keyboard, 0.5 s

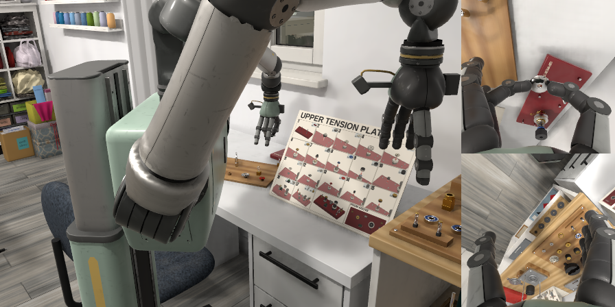R 280 253 629, 0 100 0, 11 0 99, 126, tips 0 -75 145, 23 74 147, 0 74 147, -23 74 147. L 141 525 1564, 0 100 0, 52 0 85, 20, tips 0 22 129, 23 -82 143, 0 -16 130, -23 -82 143. Base. Camera 629, -1 35 94, 100 4 0

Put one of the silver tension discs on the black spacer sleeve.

L> d86 f10 w15 q5 x15 middle 0 1 0
